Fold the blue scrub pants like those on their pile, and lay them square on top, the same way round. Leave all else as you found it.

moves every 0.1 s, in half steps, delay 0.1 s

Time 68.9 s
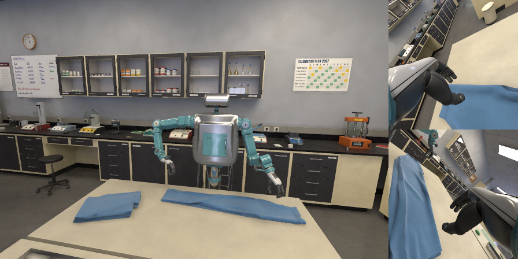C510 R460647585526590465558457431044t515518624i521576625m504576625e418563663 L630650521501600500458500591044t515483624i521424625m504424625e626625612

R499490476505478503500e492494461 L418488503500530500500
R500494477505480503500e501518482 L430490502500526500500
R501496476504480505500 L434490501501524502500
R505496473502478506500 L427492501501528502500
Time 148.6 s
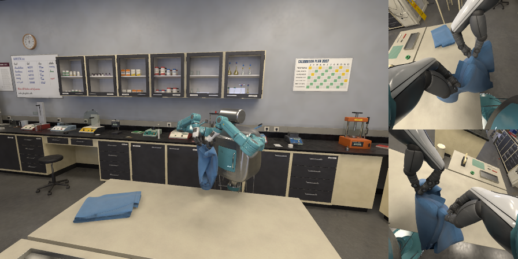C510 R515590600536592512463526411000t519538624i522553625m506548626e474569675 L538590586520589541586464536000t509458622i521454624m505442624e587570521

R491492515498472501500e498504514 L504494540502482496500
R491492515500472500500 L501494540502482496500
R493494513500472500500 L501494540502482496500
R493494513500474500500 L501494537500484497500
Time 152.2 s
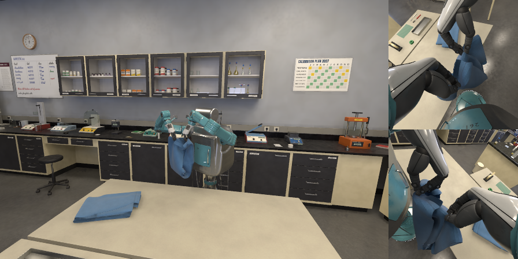C510 R456586629520593530527524407000t519538624i522553625m506547626e407573693 L482587633505587549558457569000t509458622i521454624m505442624e526549565

B526437516
B526435516
B526434516
B527433516
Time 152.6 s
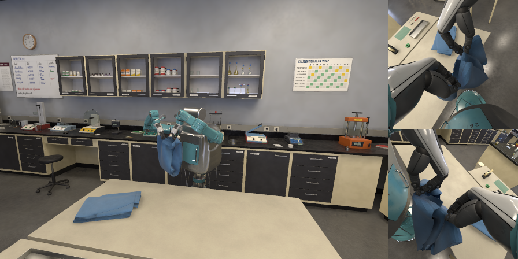C510 R432586635519593531531524408000t519538624i522553625m506547626e385573696 L459587640503587550555457572000t509458622i521454624m505442624e509549574

B528432517
B528432517
B528432517
B527432517
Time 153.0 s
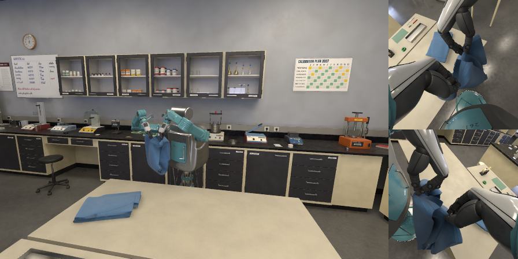C510 R400586642517593532536524410000t519538624i522553625m506547625e346573701 L427587649500587550550457575000t509458622i521454624m505442624e477549586

B527432517
B527433516
B527434516
B526435516
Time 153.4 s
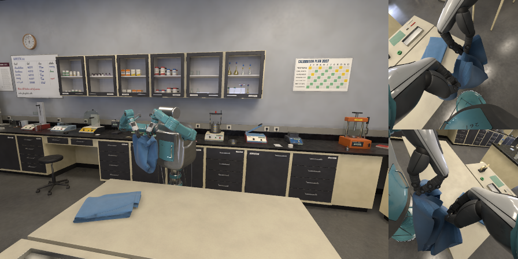C510 R372586647515593533541524412000t520538624i522553625m506547625e314573703 L398587655498587550547457577000t509458622i521454624m505442624e451549595

B526436516
B525438515
B524441514
B523443514
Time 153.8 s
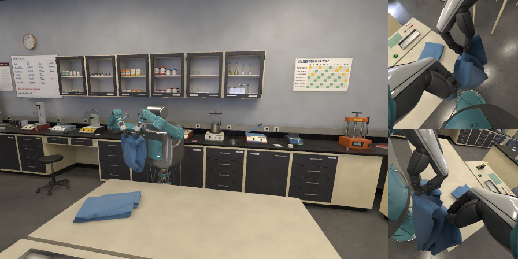C510 R348586650514593533544524414000t520538624i522553625m506547625e292573703 L374587659496587549543457579000t508458622i521454624m505442624e433549601

B522445514
B521448513
B519452512
B518455511
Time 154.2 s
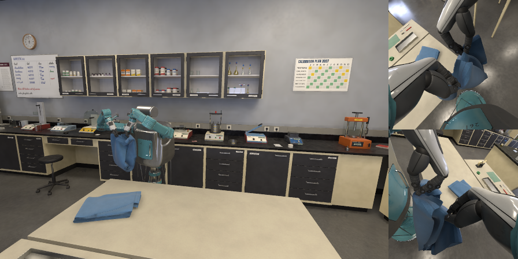C510 R322586652512593534548524416000t520538624i522553625m506547625e261573702 L347587662493587549539457581000t508458622i521454624m505442624e407549607

B517458510
B516461510
B514465509
B512469508
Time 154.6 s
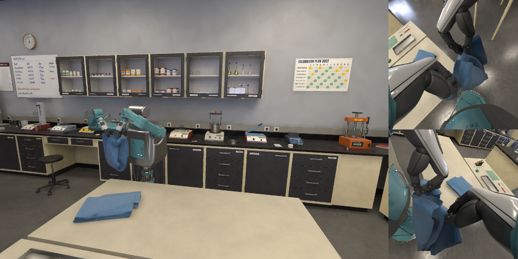C510 R304587652511593534551524417000t520538624i522553625m506547625e243573701 L329587663492587549537457582000t508458622i521454624m505442624e391549610

B510473506
B509477505
B508481505
B506485504
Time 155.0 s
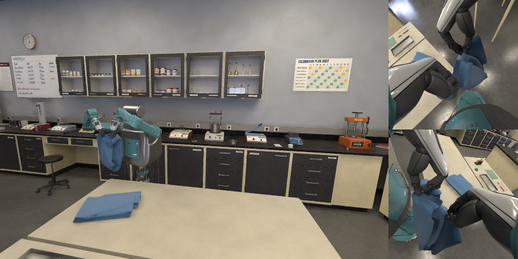C510 R295586653511593535552524418000t520538624i522553625m506547625e234573700 L319587664491587549535457583000t508458622i521454624m505442624e384549612

B504490502
B502494501
B501497502
B501497505
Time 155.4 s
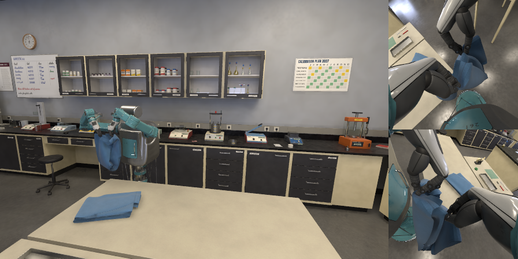C510 R290586653510593535553524419000t520538624i522553625m506547625e228573700 L314587664491587549535457583000t508458622i521454624m505442624e379549612

B502493511
B503487518
B504481524
B506477530
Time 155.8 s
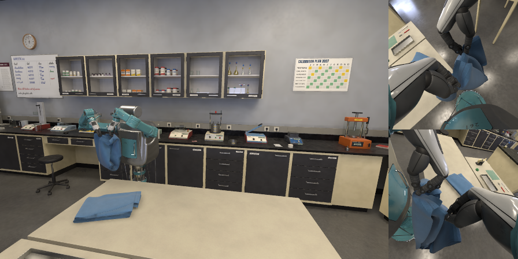C510 R289586651509593535556524421000t520538624i522553625m506547625e224573694 L313587663488587548531457585000t508458622i521454624m505442624e379549615

B508473537
B509469543
B510465548
B511461553
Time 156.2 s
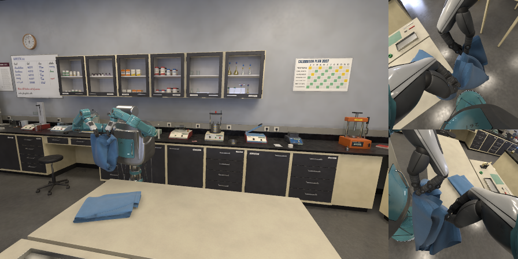C510 R285586646505593536564524427000t520538624i522553625m506547625e217573684 L307587661484587547523457587000t508458622i521454624m505442624e379549619

B512458558
B513455563
B515452567
B516449571
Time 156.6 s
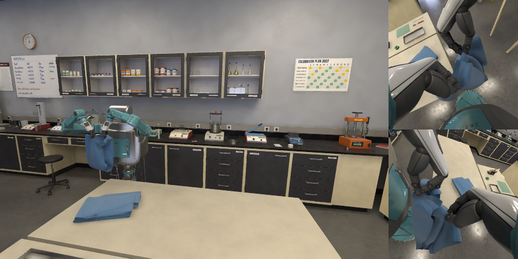C510 R278586636498593536577524442000t520538624i522553625m506547625e203573656 L297587655474587543504457590000t508458622i521454624m505442624e375549630

B516446574
Rt499526488 B517445576
B518443579
Lm500507497 B519442581
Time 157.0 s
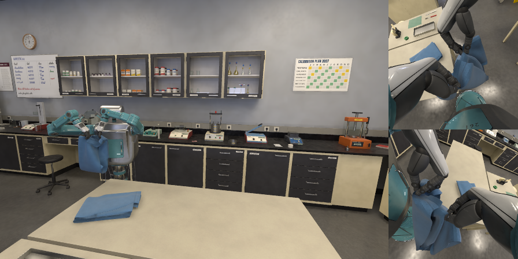C510 R274586625491593535588524458000t520538624i522553625m506546625e197573633 L289587648466587537486457589000t508458622i521454624m505442624e371549637

B519441582
B519441583
B519441583
B519441583
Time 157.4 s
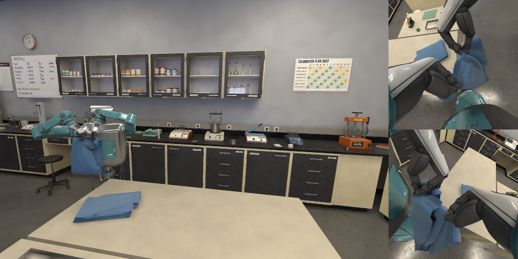C510 R272586608481593531596524485000t520538624i522553625m506546625e197573590 L280587634457587526462457582000t508458622i521455624m504442624e361549648

B518441582
B518442581
B518443579
B517445576
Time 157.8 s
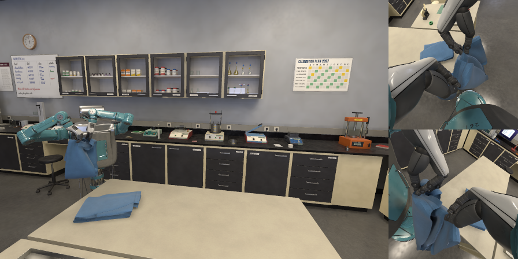C510 R275586593474593525597524509000t520538624i522553625m506546625e206573557 L276587620452587514442457570000t508458622i521455624m504442624e351549654

B516447573
B516449571
B515452567
B513455562
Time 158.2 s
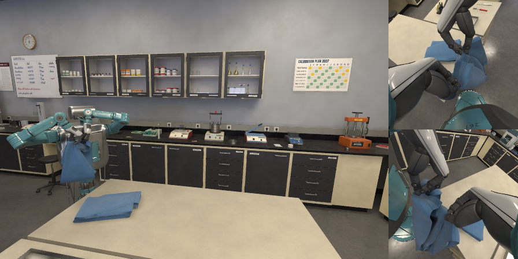C510 R279586582470593520593524528000t520538624i521553625m506546625e217573537 L275587609451587504430457557000t508458622i521455624m504442624e343549657

B512458558
B511462553
B510465548
B508469542
